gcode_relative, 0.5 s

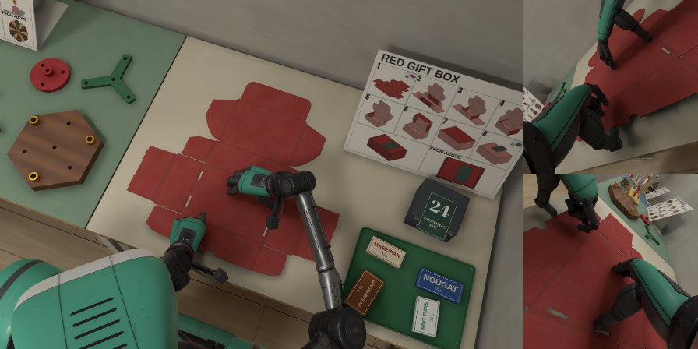R 520 -62 15, 4 3 -100, 5 100 3, 96, tips 15 -13 123, 21 106 124, 3 107 125, -13 107 122, -28 104 102. L 370 29 12, 11 11 -99, -98 -12 -13, 28, tips 16 -17 108, 17 -75 108, 6 -43 74, -10 -40 66, -22 -39 60. Base. Camera 91 -219 1226, 38 12 -92, 34 -94 2

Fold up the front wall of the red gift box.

T1 G91 G1 X-0.1 Y0.1 Z-1.1 A0.0 B0.0 C0.0 S89.1
T1 M100 (thumb) 0.9 1.2 -0.1
T1 M100 (middle) 0.5 -0.9 0.2
T2 G91 G1 X12.0 Y0.0 Z22.4 A0.0 B0.0 C0.0 S11.5
T2 M100 (thumb) 1.2 -1.3 -1.1
